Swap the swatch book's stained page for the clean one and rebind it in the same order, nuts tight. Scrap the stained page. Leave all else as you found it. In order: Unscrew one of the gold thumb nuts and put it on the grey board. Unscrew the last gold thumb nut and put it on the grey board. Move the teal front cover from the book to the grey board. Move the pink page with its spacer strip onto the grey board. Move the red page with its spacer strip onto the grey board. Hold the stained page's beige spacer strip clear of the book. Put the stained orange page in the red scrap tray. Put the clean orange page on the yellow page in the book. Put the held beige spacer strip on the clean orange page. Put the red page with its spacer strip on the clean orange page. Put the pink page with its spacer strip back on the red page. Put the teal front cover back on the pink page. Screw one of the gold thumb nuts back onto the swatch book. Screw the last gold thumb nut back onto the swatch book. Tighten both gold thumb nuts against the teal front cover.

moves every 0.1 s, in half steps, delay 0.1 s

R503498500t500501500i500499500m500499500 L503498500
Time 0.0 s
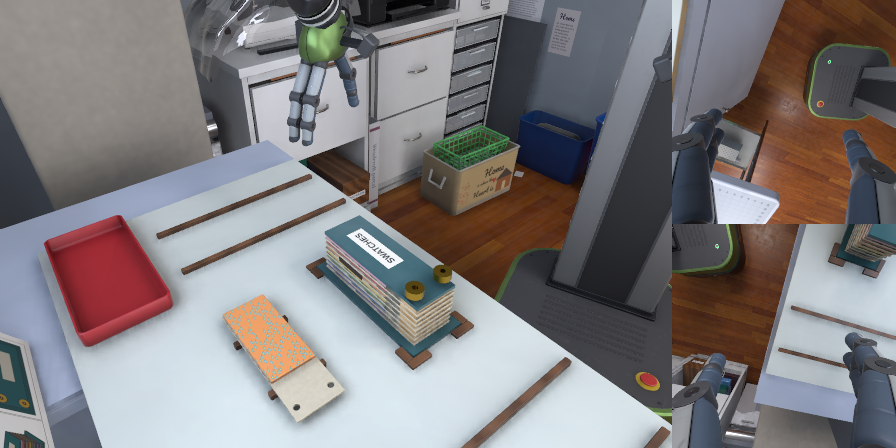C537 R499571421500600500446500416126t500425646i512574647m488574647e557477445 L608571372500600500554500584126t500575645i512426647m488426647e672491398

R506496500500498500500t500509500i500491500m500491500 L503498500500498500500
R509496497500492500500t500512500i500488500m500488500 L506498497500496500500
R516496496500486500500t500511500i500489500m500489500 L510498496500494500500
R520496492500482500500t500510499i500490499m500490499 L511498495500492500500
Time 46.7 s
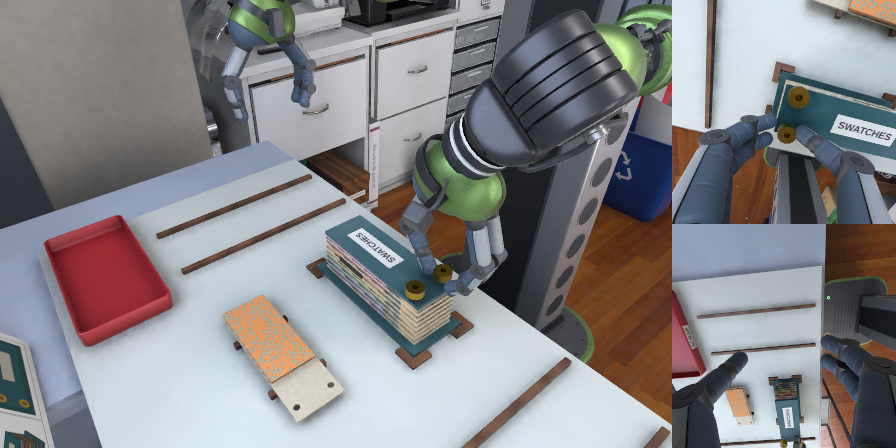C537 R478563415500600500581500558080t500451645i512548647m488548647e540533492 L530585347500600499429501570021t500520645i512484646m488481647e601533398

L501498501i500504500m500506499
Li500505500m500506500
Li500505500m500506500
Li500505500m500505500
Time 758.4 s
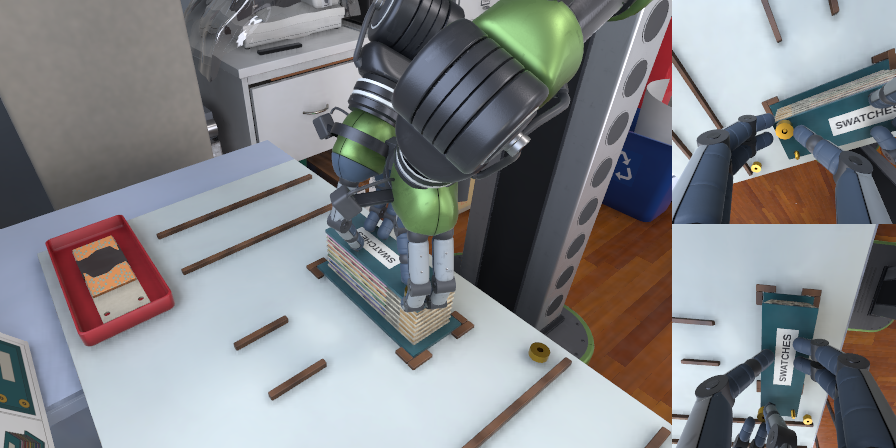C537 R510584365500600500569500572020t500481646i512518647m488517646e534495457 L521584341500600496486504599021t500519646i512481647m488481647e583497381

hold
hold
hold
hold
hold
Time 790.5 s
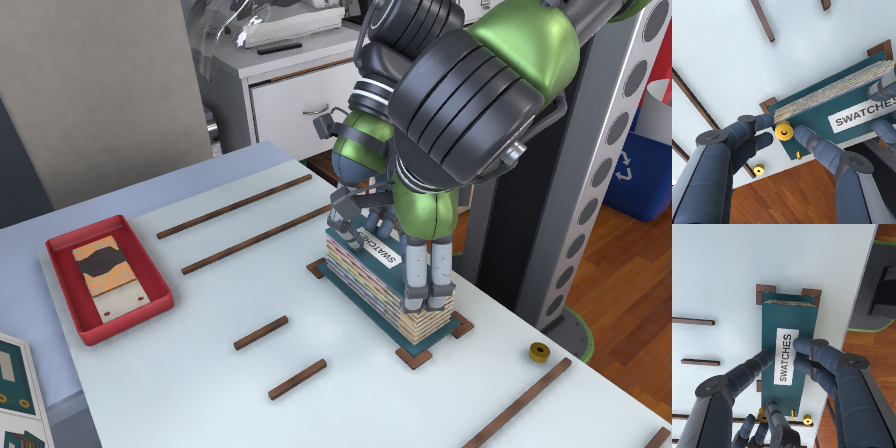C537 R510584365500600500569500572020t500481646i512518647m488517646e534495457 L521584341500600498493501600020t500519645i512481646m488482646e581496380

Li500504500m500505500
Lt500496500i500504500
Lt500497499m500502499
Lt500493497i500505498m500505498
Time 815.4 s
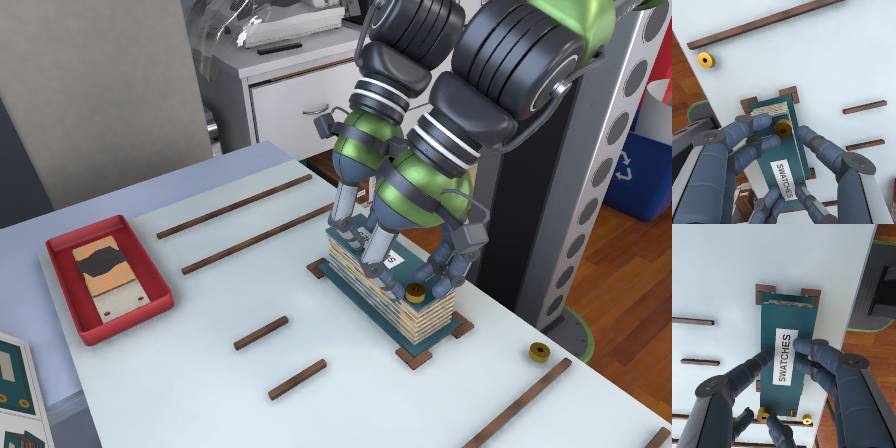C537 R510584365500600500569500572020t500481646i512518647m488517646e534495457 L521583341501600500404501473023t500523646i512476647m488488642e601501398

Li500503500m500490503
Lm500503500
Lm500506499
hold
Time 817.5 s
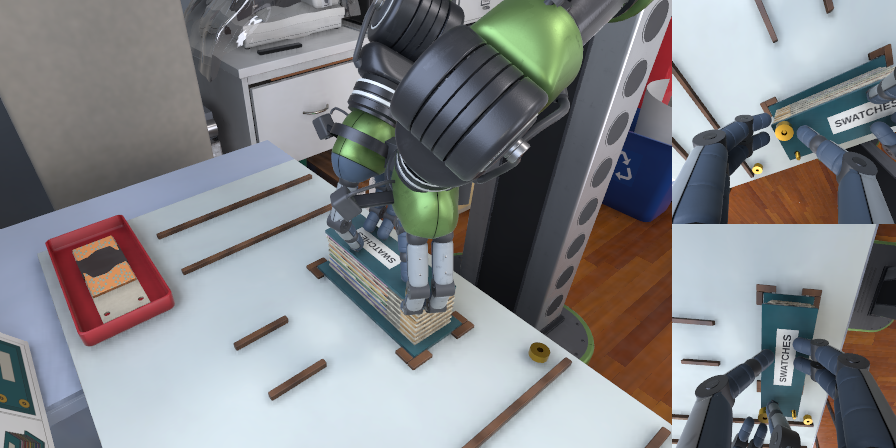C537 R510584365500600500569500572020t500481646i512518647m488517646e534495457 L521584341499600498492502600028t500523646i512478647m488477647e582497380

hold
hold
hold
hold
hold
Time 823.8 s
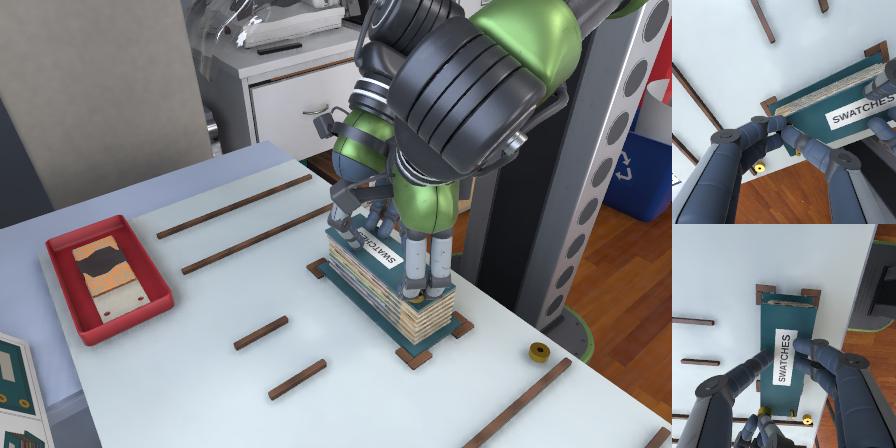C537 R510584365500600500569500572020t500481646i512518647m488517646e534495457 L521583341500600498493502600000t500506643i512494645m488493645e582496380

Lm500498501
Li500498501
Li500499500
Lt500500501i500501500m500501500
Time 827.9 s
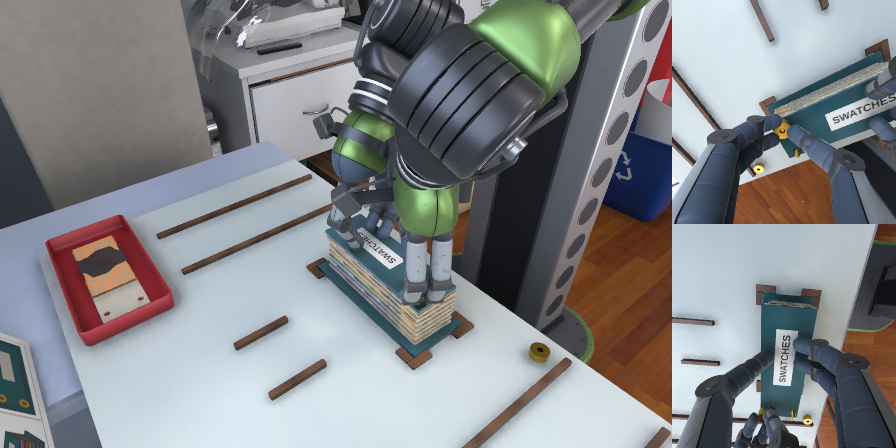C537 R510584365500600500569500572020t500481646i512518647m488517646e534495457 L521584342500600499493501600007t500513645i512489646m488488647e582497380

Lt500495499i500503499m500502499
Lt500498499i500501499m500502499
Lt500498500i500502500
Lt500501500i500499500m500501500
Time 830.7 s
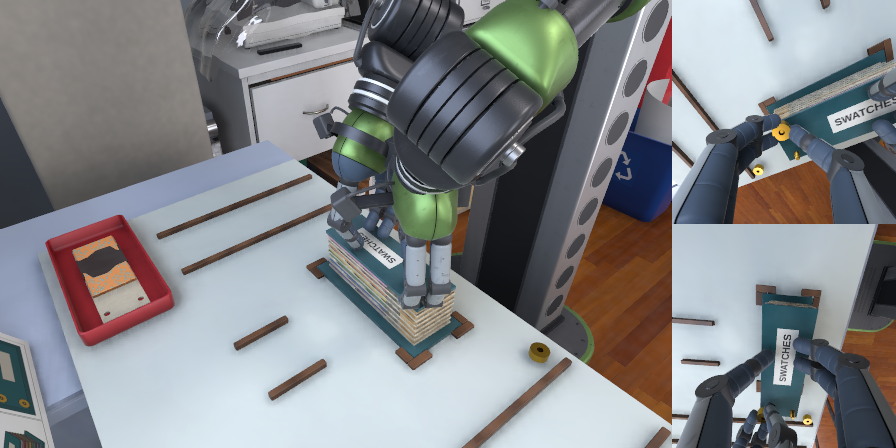C537 R510584365500600500569500572020t500481646i512518647m488517646e534495457 L521585342500600498493501600008t500513646i512488647m488487647e581496380

hold
L501504501500490500500
L501504501500480500500t500497500i500502500
L500504500497470500500
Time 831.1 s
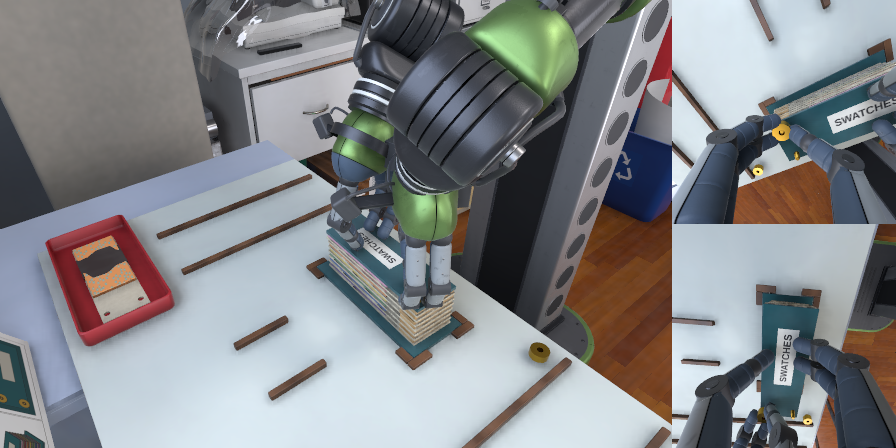C537 R510584365500600500569500572020t500481646i512518647m488517646e534495457 L521585342500600499492501600007t500513646i512488647m488488646e581496380

L500502500497468500500
L500504500497474500500
L500504500m500501500
L500504500500494500500
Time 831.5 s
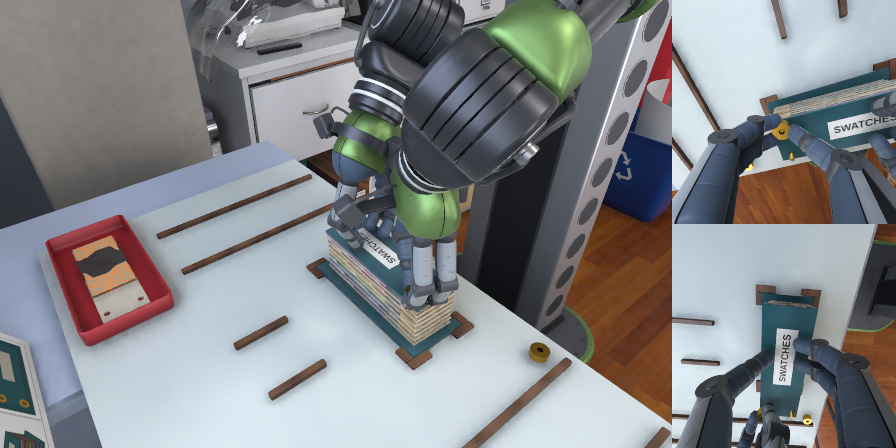C537 R510584365500600500569500572020t500481646i512518647m488517646e534495457 L521585342500600498475502597006t500511646i512489647m488488646e584497381

hold
hold
L500504500499488501500
L500504500499476501500
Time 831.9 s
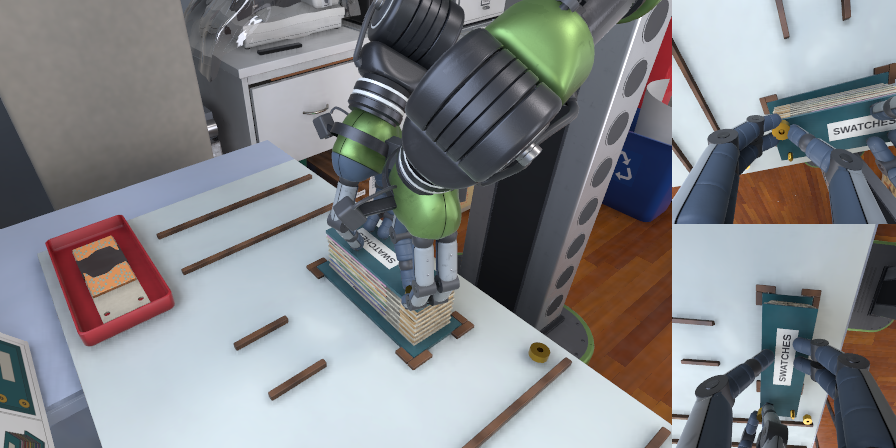C537 R510584365500600500569500572020t500481646i512518647m488517646e534495457 L521585342500600499473501596006t500511646i512489647m488488646e584497381

L500504500499466501500
L499504499500466500500
L500504500500476500500
hold
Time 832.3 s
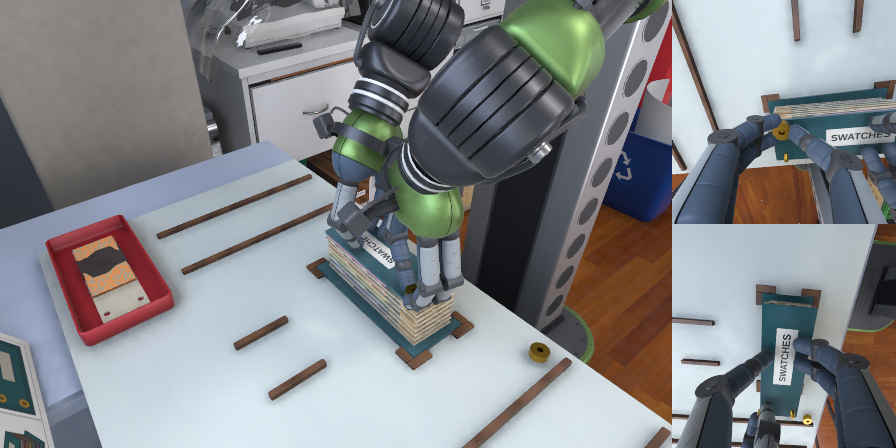C537 R510584365500600500569500572020t500481646i512518647m488517646e534495457 L521585342500600499457501590007t500512646i512489647m488487647e586498383

hold
hold
L500502500
L500502500497500500500
L500500500
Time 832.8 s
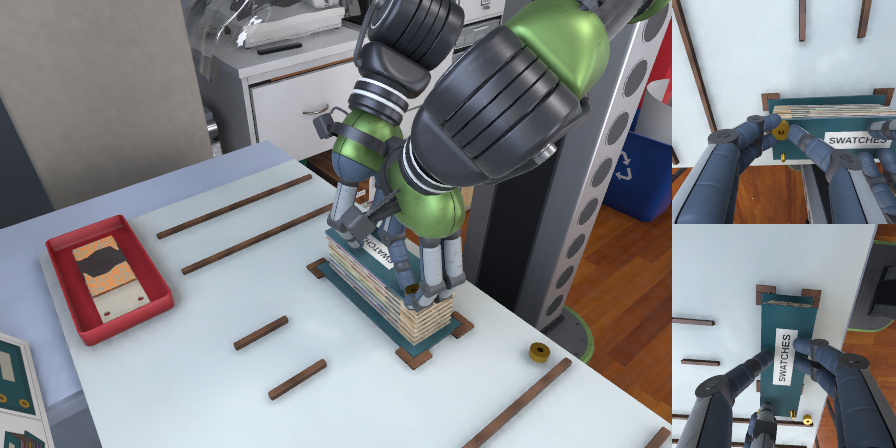C537 R510584365500600500569500572020t500481646i512518647m488517646e534495457 L521585342500600499453501588006t500511646i512489647m488488647e587498384

L500498500
hold
L500496500
hold
L500496500
L500494500
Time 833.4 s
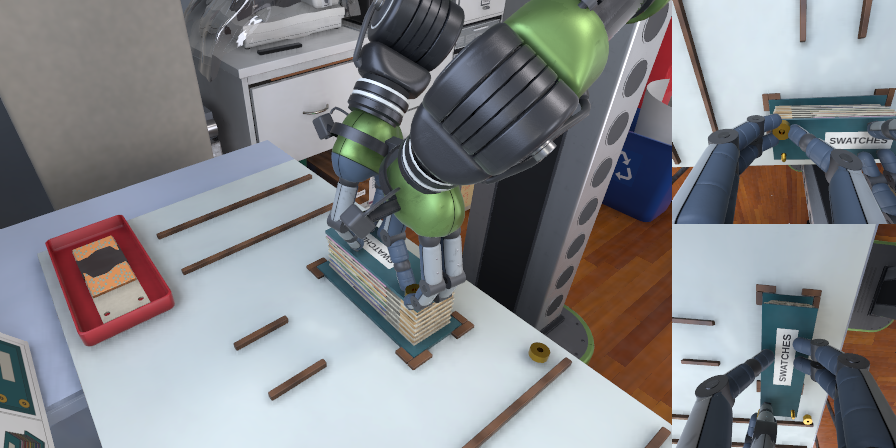C537 R510584365500600500569500572020t500481646i512518647m488517646e534495457 L521585342501600498453502588006t500512646i512489647m488488647e587498384

Lt500498499
hold
hold
hold
hold
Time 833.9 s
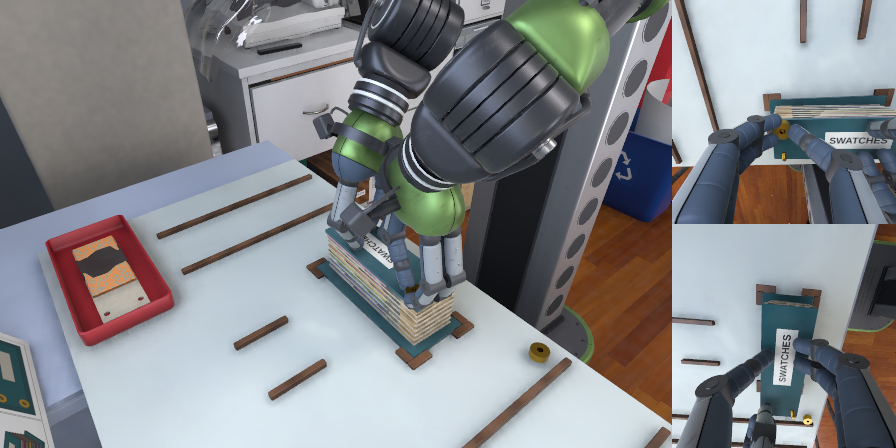C537 R510584365500600500569500572020t500481646i512518647m488517646e534495457 L521584341500600498453502588007t500513646i512489647m488488647e587498384

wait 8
L500498500500486500500
L500500500500474500500
L500500503500466500500
L500500503500466500500
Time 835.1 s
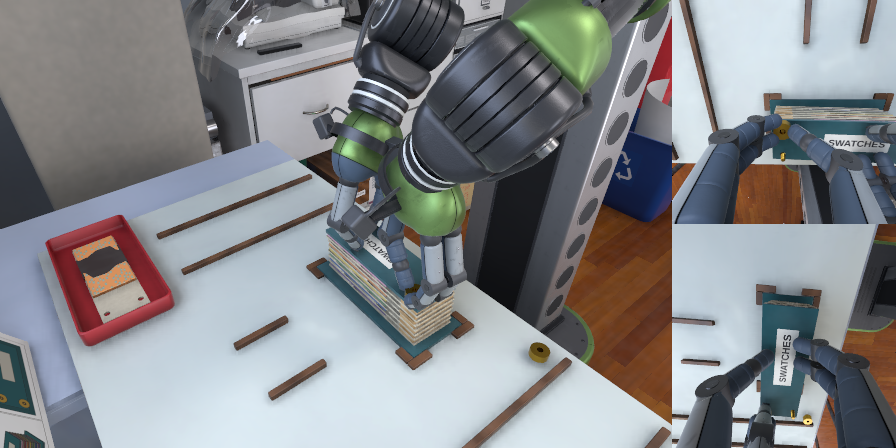C537 R510584365500600500569500572020t500481646i512518647m488517646e534495457 L521584341501600498447502585007t500513646i512489647m488488647e588499385

L500500503500476500500
Lm500501500
hold
hold
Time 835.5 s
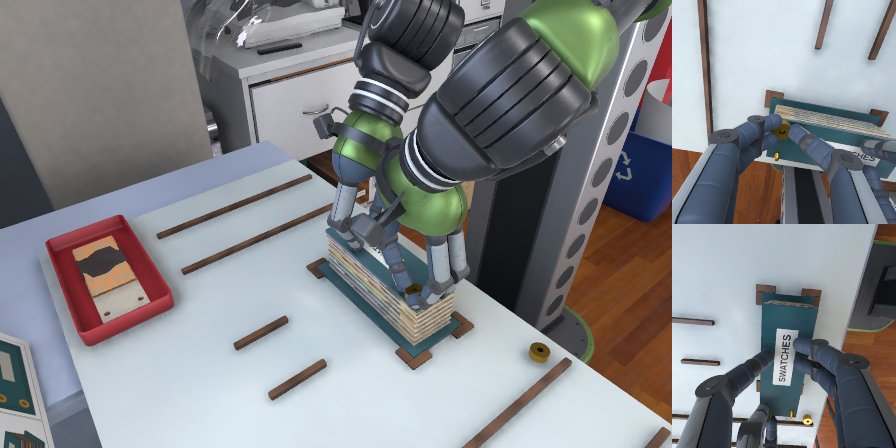C537 R510584365500600500569500572020t500481646i512518647m488517646e534495457 L521584341501600498435502576007t500513646i512489647m488487647e589499387

hold
hold
hold
hold
L501498501500486500500
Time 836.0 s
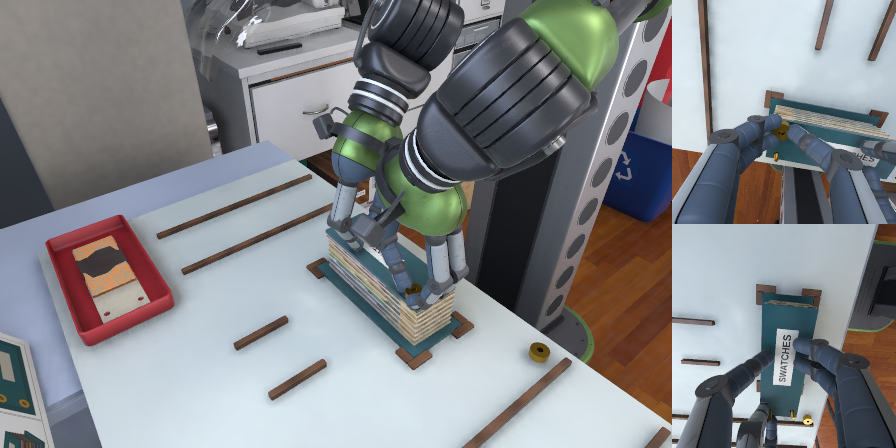C537 R510584365500600500569500572020t500481646i512518647m488517646e534495457 L521584341501600498434502575006t500512646i512489647m488488647e590499387

L501498501500474500500
L501500501500466500500
L500498500499466501500
L500498500499476501500
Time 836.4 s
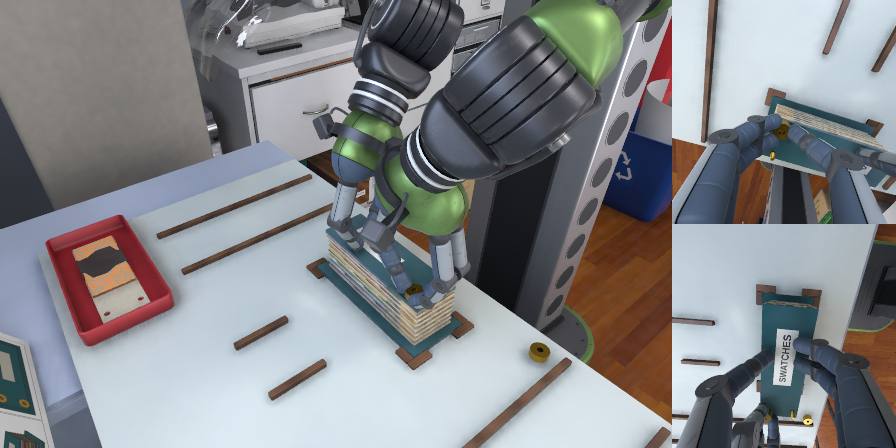C537 R510584365500600500569500572020t500481646i512518647m488517646e534495457 L521584341502600499424502565007t500512646i512489647m488488647e591500388

Li500501499m500502499
Lt500500499i500499499m500501499
hold
Lt500498499i500501500m500501500
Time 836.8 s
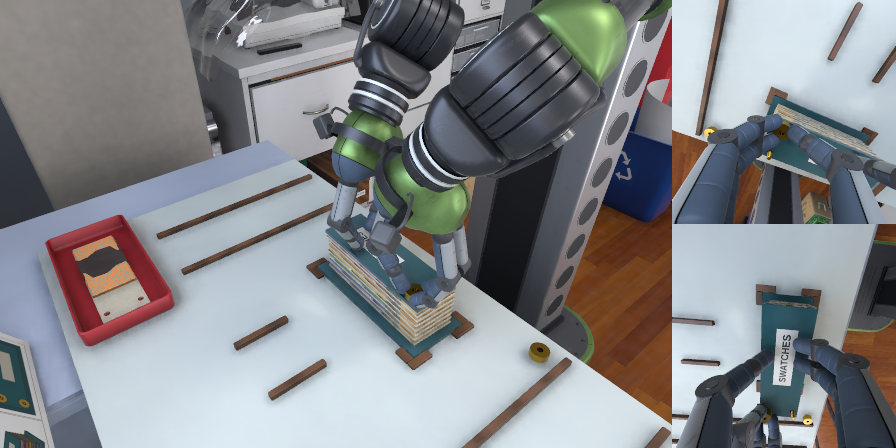C537 R510584365500600500569500572020t500481646i512518647m488517646e534495457 L521584341501600499419502559007t500513646i512489646m488488646e592500389

hold
Lt500497500
hold
L501500501500496500500
L501500501500484500500
L501498501500470500500
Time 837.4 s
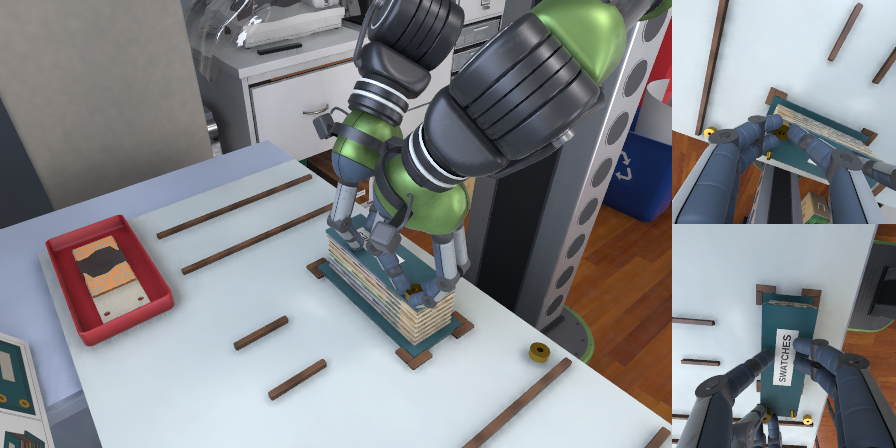C537 R510584365500600500569500572020t500481646i512518647m488517646e534495457 L521584341501600499418502558005t500512646i512490646m488489647e592500390

L501498501500462500500
L501500501500460500500
L500500503500458500500
L501502501500458500500t500500499i500499500m500501499
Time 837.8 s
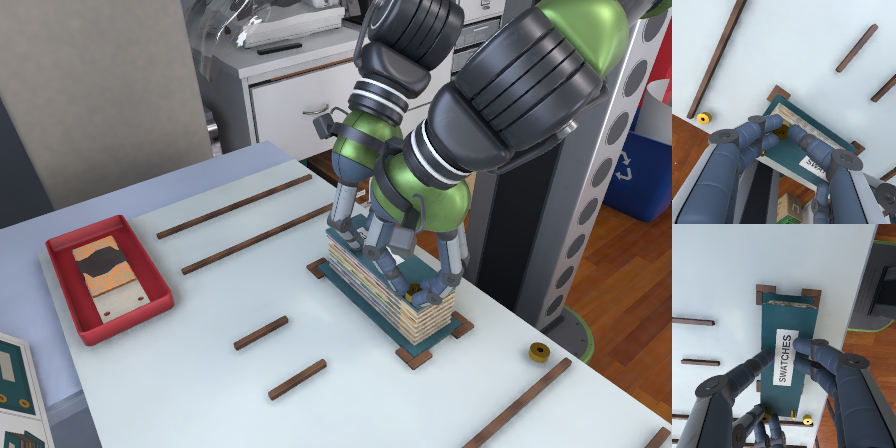C537 R510584365500600500569500572020t500481646i512518647m488517646e534495457 L521584341501600499407502538006t500512646i512490646m488488647e595500392

L501502501499458499500t500498499i500501500m500502499
L501500501500458500500
L500498503499458501500i500501500
L501500501499458501500t500500499i500498500m500502500
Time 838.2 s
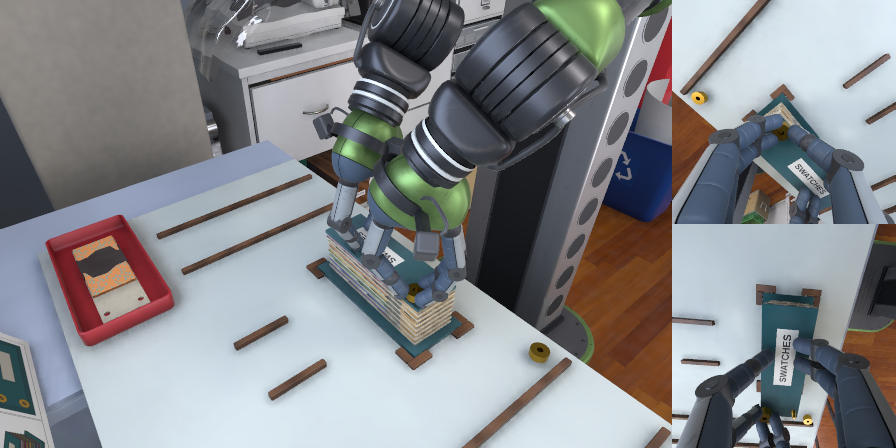C537 R510584365500600500569500572020t500481646i512518647m488517646e534495457 L521584341502600500401502512006t500512646i512490647m488487647e597501394

L501500501499458499500t500498500i500499500m500502500
L501498501499460499500
L500498500500460500500i500501500
L500498500499462501500
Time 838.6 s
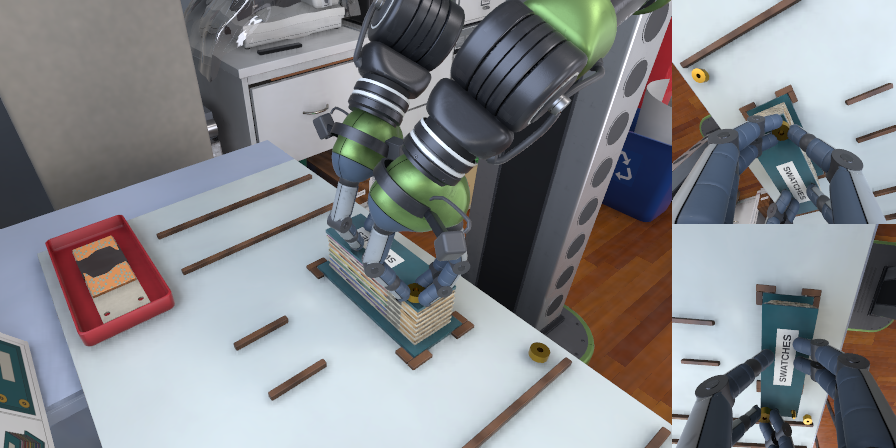C537 R510584365500600500569500572020t500481646i512518647m488517646e534495457 L521584341502600500401502487006t500512646i512490647m488487647e599501396

L501498501499474501500
L500498503
hold
hold
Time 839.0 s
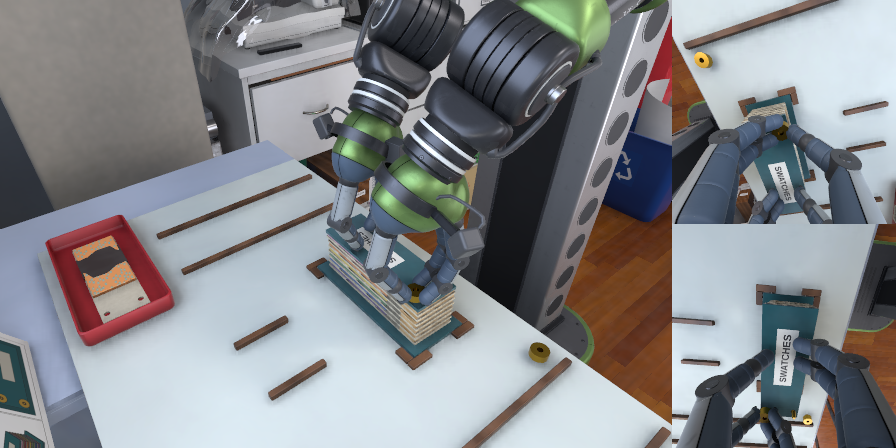C537 R510584365500600500569500572020t500481646i512518647m488517646e534495457 L521584341502600500404502472005t500511646i512490647m488488647e600501398

hold
hold
hold
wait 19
Lm500502499
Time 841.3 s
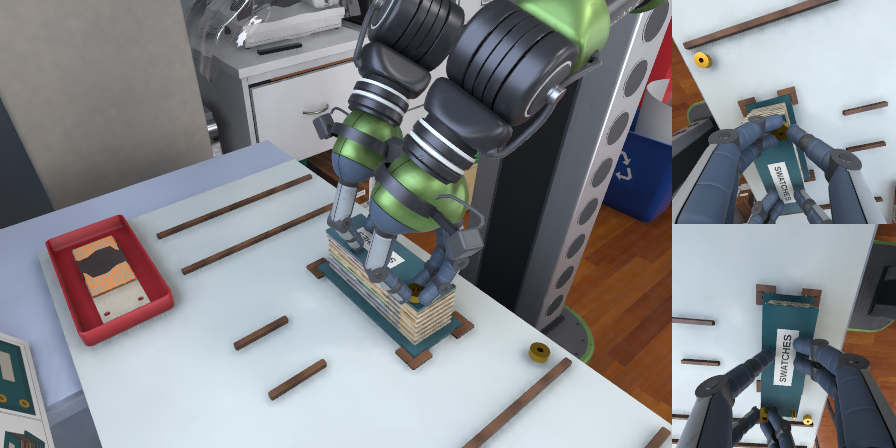C537 R510584365500600500569500572020t500481646i512518647m488517646e534495457 L521584341502600500404502473005t500511646i512490647m488488647e600501398

hold
hold
hold
hold
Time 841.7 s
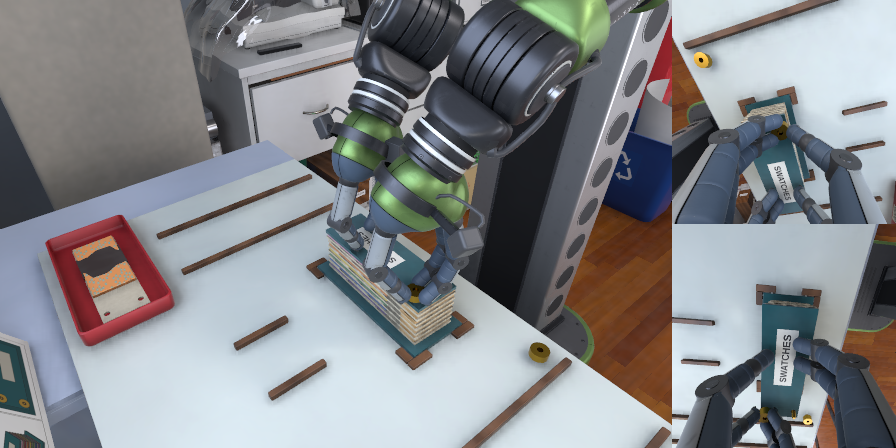C537 R510584365500600500569500572020t500481646i512518647m488517646e534495457 L521584341502600500404501473005t500511646i512490647m488488647e600501398

hold
hold
hold
Lm500502500
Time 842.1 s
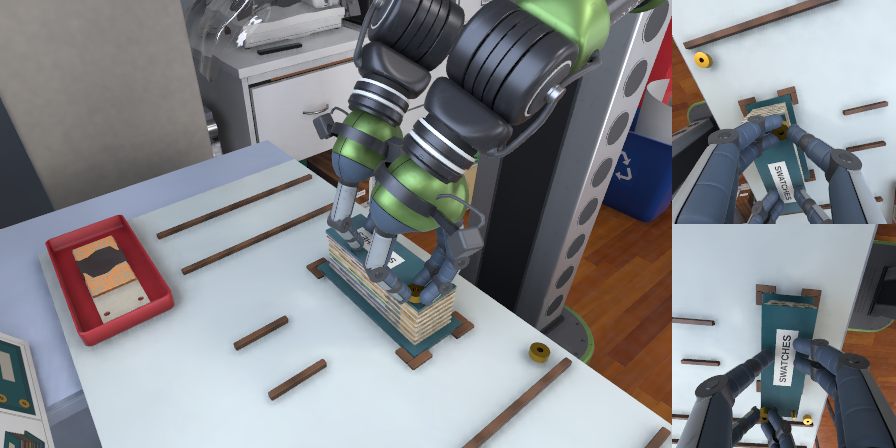C537 R510584365500600500569500572020t500481646i512518647m488517646e534495457 L521584341502600500404502473006t500512646i512489647m488488647e600501398

hold
hold
Lt500500499m500501500
L503500503t500501500i500501500
Lt500502500i500498500m500498500
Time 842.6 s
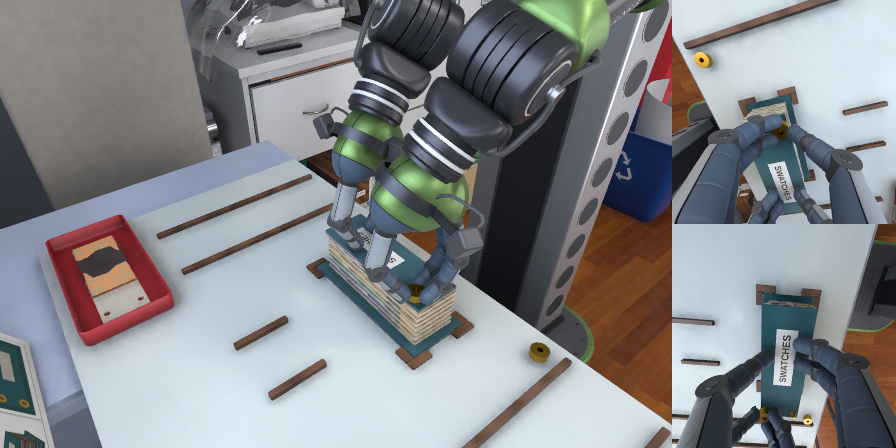C537 R510584365500600500569500572020t500481646i512518647m488517646e534495457 L521584341502600500404502473006t500512646i512489647m488488647e600501398

Lt500505500i500494500m500494500
Lt500509500i500491500m500492500
Lt500507500
hold
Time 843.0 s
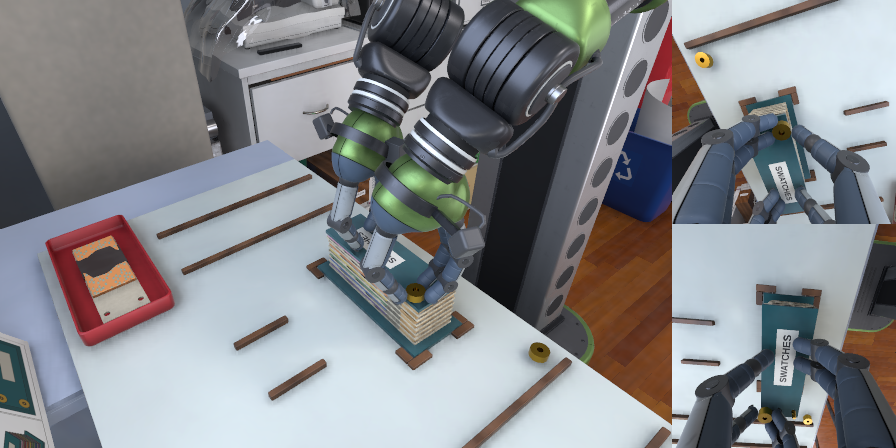C537 R510584365500600500569500572020t500481646i512518647m488517646e534495457 L521584341502600500404502473019t500519646i512483647m488482647e600501398

hold
hold
hold
Lm500500499
hold
L503498503
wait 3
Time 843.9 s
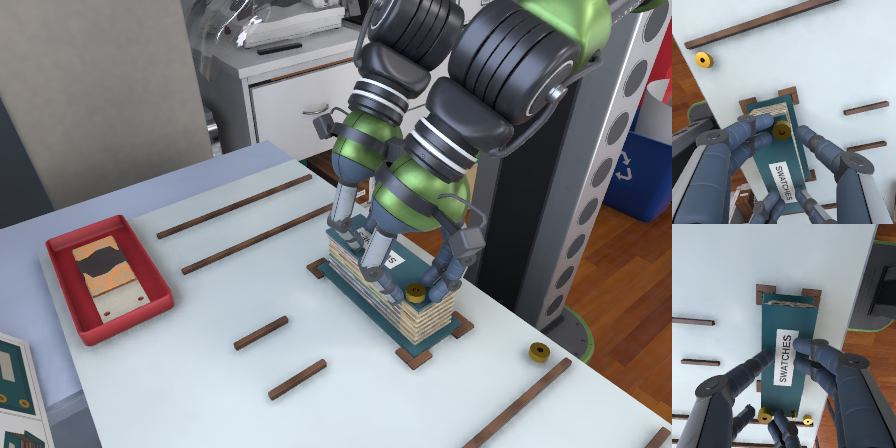C537 R510584365500600500569500572020t500481646i512518647m488517646e534495457 L521584341502600500404502473024t500521646i512480647m488480646e601501398

hold
L500498503
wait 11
L501498501501538499500
L501498501500576500500
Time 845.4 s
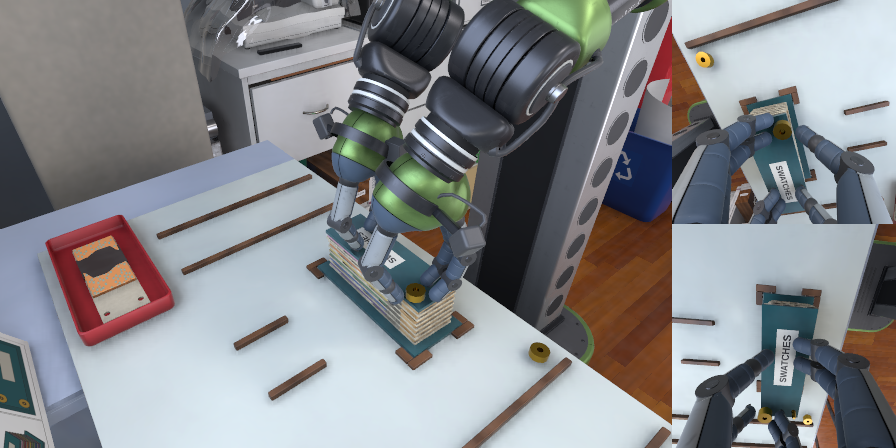C537 R510584365500600500569500572020t500481646i512518647m488517646e534495457 L521584341502600500404502474024t500521646i512480647m488480646e601501398

L499498501500604500500
L499498501500612500500
L497498503501614501500
L500498503501614501500
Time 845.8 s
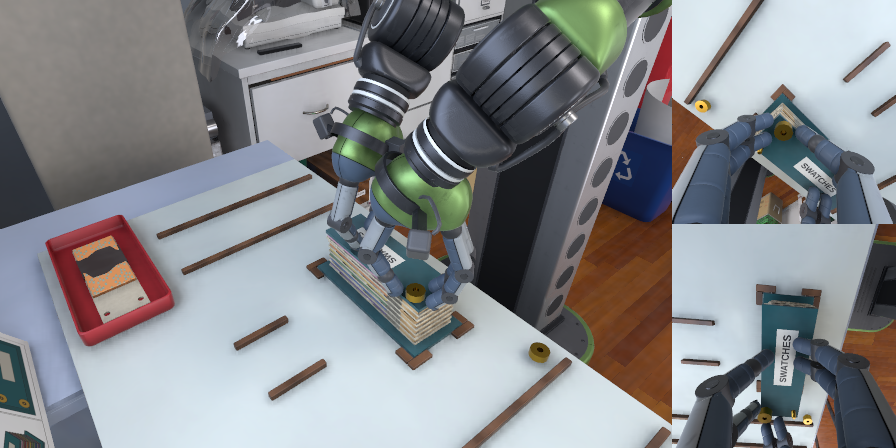C537 R510584365500600500569500572020t500481646i512518647m488517646e534495457 L521584341503600498406503534024t500522646i512480647m488480646e596501394

L500498503501614501500
L500498503500612500500
L500498503501612499500
L500498503501606499500
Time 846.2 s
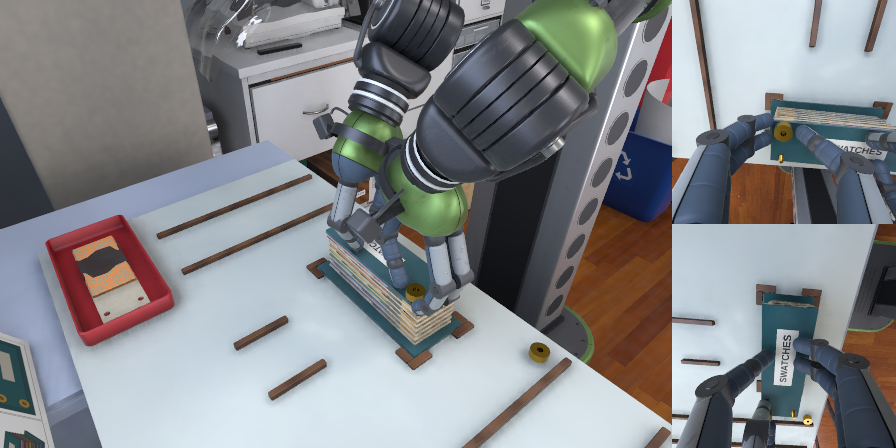C537 R510584365500600500569500572020t500481646i512518647m488517646e534495457 L521585341500600497450502587024t500522646i512480647m488480646e589499386

L500496503501574499500
L501496504501538499500
hold
L501498501
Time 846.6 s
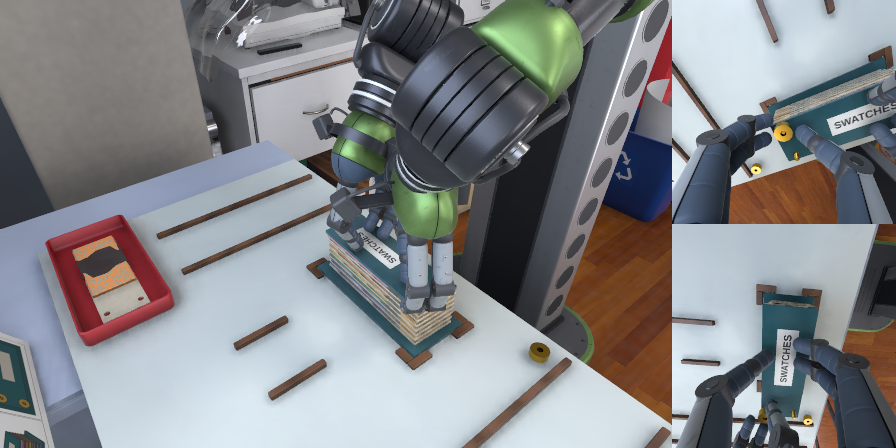C537 R510584365500600500569500572020t500481646i512518647m488517646e534495457 L521584341500600498489502599024t500522646i512480647m488480646e582497380

hold
hold
hold
hold
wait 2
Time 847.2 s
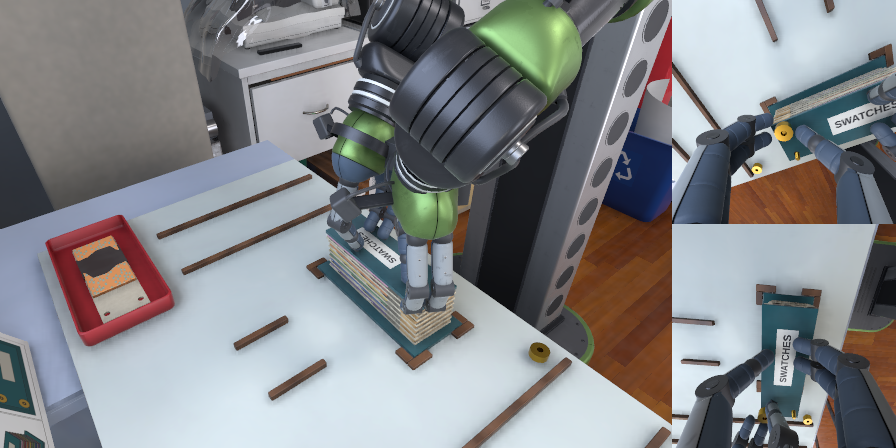C537 R510584365500600500569500572020t500481646i512518647m488517646e534495457 L521584341500600498489501599024t500522646i512480647m488480646e582496380

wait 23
L501500504t500496499i500503499m500504500
Lt500491497i500506498m500505499
Lt500497500i500503500m500502501
Lt500494498i500505499m500504499
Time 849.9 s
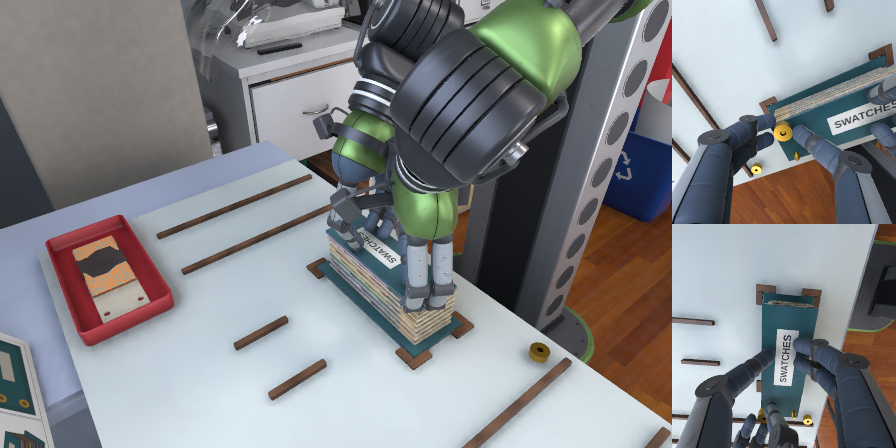C537 R510584365500600500569500572020t500481646i512518647m488517646e534495457 L521585342500600498489501599016t500516644i512484646m488483646e582497380

Lt500486494i500511496m500511496
Lt500502500i500499500m500501500
L501500501t500505502m500498501
Lt500509504m500495502
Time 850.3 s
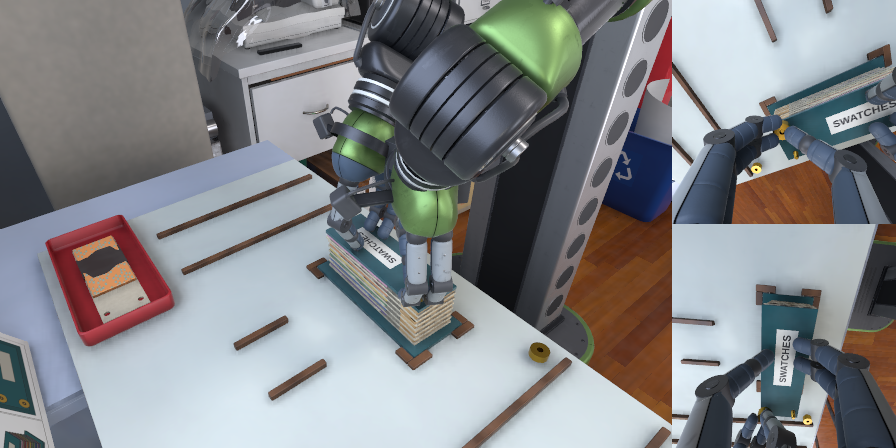C537 R510584365500600500569500572020t500481646i512518647m488517646e534495457 L521584342500600498489501599007t500512643i512488645m488487645e582497380

Lt500503502i500499501m500500501
Lt500499500m500501500
Lt500483493i500513496m500513495
Lt500496500i500503500m500503500
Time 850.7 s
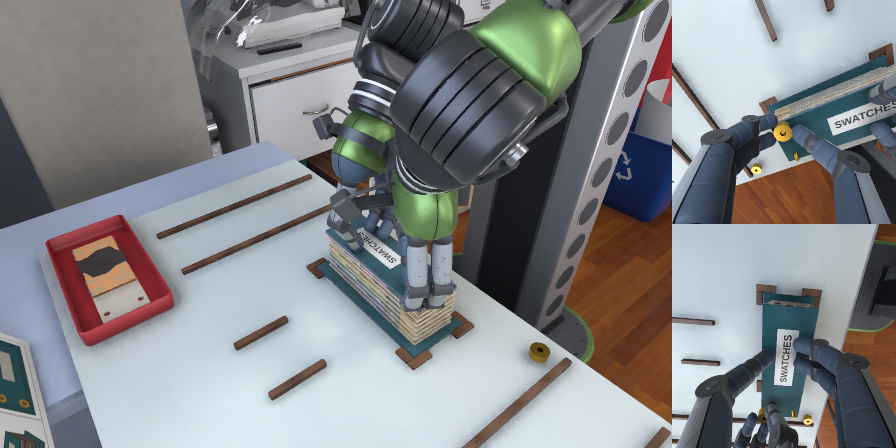C537 R510584365500600500569500572020t500481646i512518647m488517646e534495457 L521585341500600499489501599014t500516645i512485646m488485646e582497380

Lt500489495i500508497m500509497
Lt500480489i500516493m500518492
hold
Lt500484492i500514493m500516492
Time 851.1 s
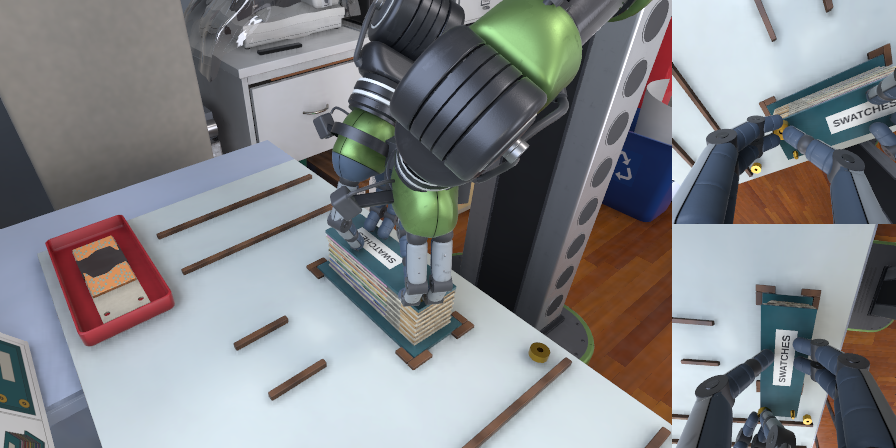C537 R510584365500600500569500572020t500481646i512518647m488517646e534495457 L521584342500600499489501599001t500507641i512490645m488489646e582497380

Lt500488495i500514493m500516493
Lt500490496i500513494m500515493
Lt500491497i500511495m500513494
Lt500492498
Lt500493499i500510496m500512495
Lt500494499i500509496m500511495
L501500501500500500500t500495499i500508496m500510496
hold
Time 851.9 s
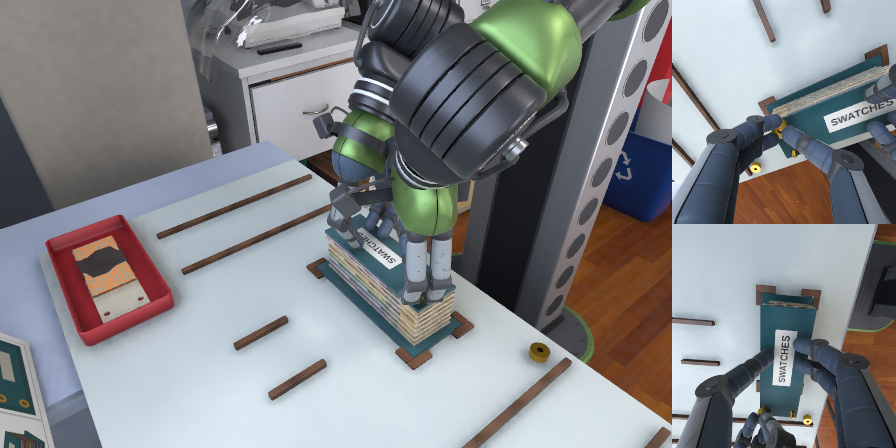C537 R510584365500600500569500572020t500481646i512518647m488517646e534495457 L521584342500600499489501599001t500507641i512489646m488488647e582496380

hold
Li500507497m500509496
Lt500494497
hold
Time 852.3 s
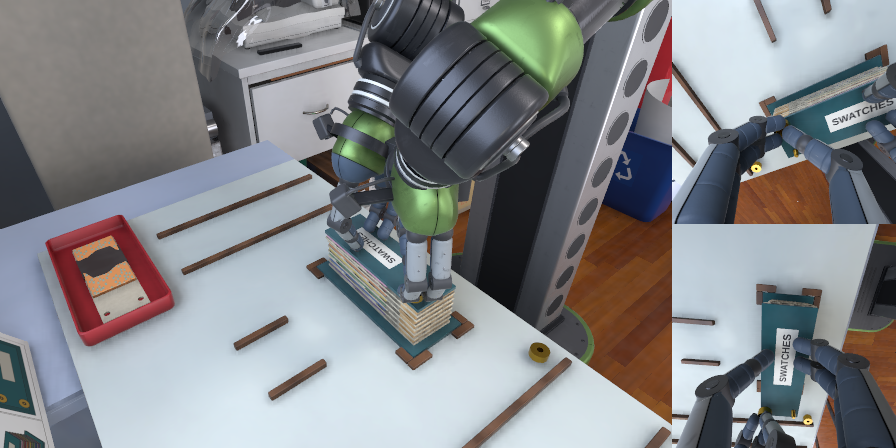C537 R510584365500600500569500572020t500481646i512518647m488517646e534495457 L521583342500600499489501599000t500507642i512493644m488492645e582497380

L500500503i500503499
Lt500494498m500506498
hold
hold
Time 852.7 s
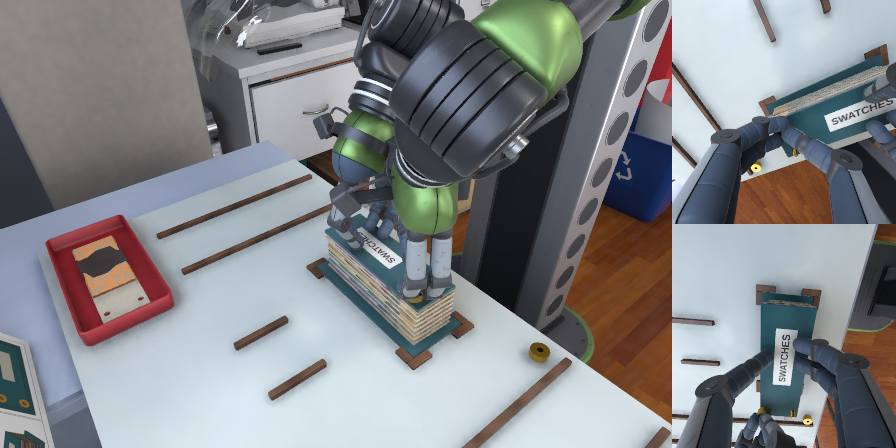C537 R510584365500600500569500572020t500481646i512518647m488517646e534495457 L521583342500600499490501599000t500505641i512496643m488493644e582497380

hold
hold
hold
hold
Lt500502501i500499501m500498501
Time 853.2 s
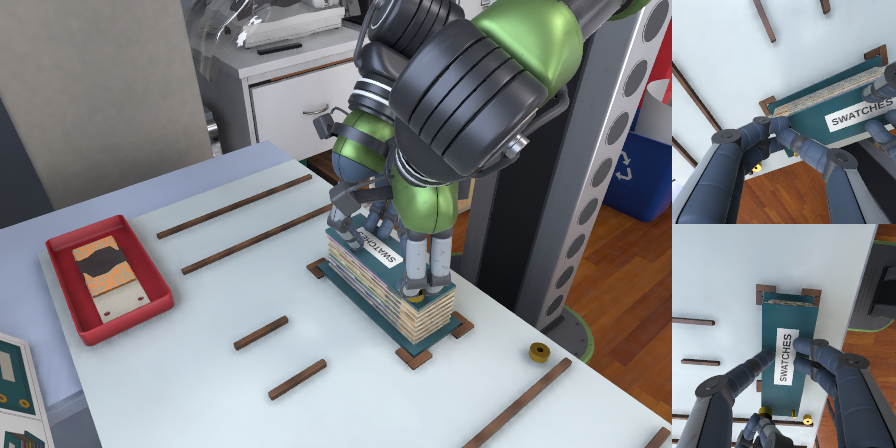C537 R510584365500600500569500572020t500481646i512518647m488517646e534495457 L521583342500600499490501599000t500501640i512497642m488498642e582497380

Lt500508503i500494502m500493502
Lt500516505i500487504m500486504
Lt500517505i500486504m500485504
L501502501t500516504i500487503m500487503
Lt500515504i500494501m500487503
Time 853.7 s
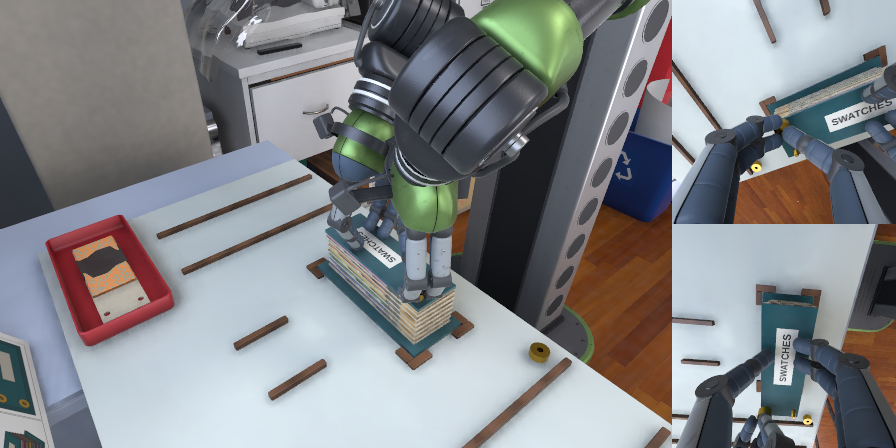C537 R510584365500600500569500572020t500481646i512518647m488517646e534495457 L521583342500600499490501599003t500509642i512487646m488491644e582497380

Lt500504501i500498500m500486504
Lt500499500m500486504
Lm500485505
Lm500498501
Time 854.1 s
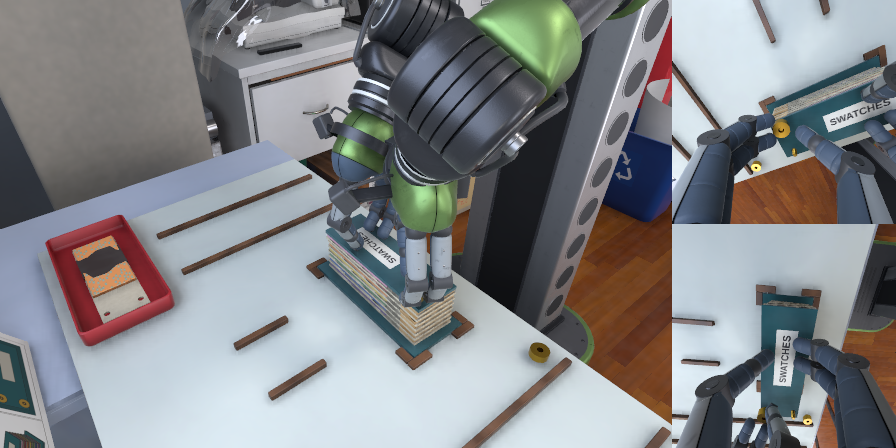C537 R510584365500600500569500572020t500481646i512518647m488517646e534495457 L521583342500600499490501599022t500521646i512482646m488481646e582497380

Lm500505499
hold
hold
Lm500502500
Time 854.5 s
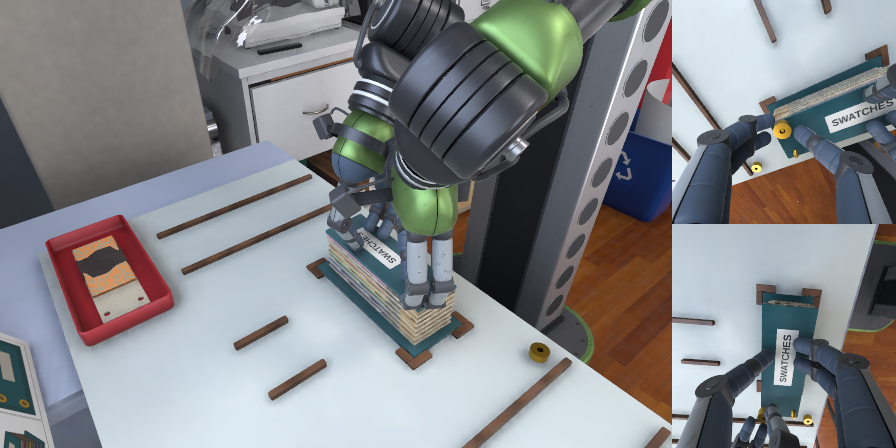C537 R510584365500600500569500572020t500481646i512518647m488517646e534495457 L521583342500600499489501599022t500520645i512482646m488480647e582497380

hold
Lm500501500
hold
hold
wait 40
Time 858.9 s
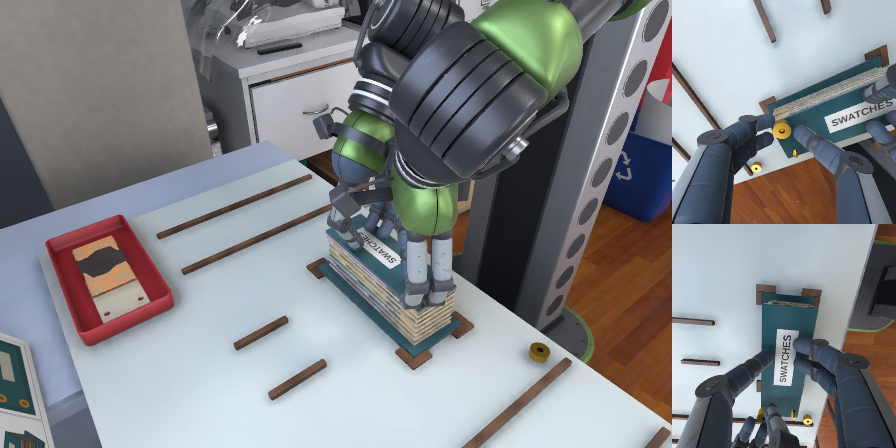C537 R510584365500600500569500572020t500481646i512518647m488517646e534495457 L521583342500600499490501599021t500520645i512482646m488482647e582497380

hold
hold
hold
hold
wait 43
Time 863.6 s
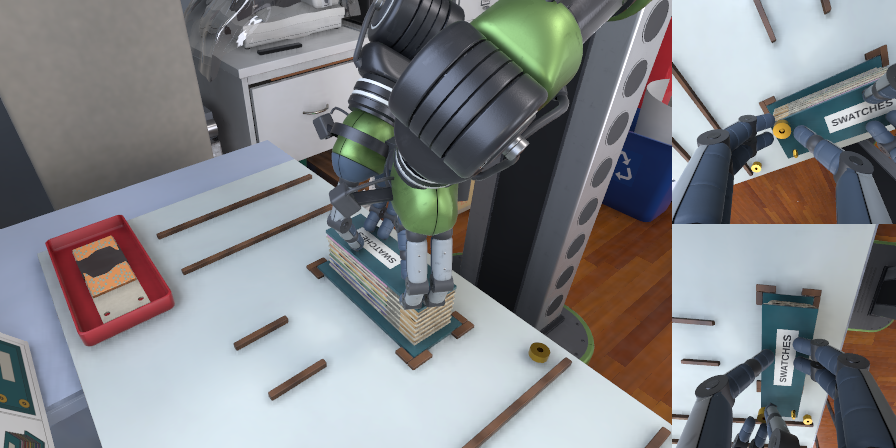C537 R510584365500600500569500572020t500481646i512518647m488517646e534495457 L521583342500600499490501599021t500520645i512482646m488482647e582497380

hold
hold
hold
hold
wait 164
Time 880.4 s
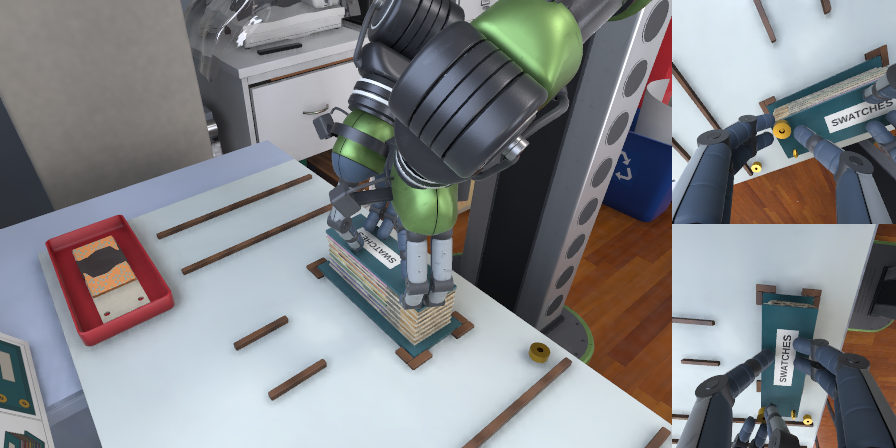C537 R510584365500600500569500572020t500481646i512518647m488517646e534495457 L521583342500600499490501599021t500520645i512482646m488482647e582497380

hold
hold
hold
hold
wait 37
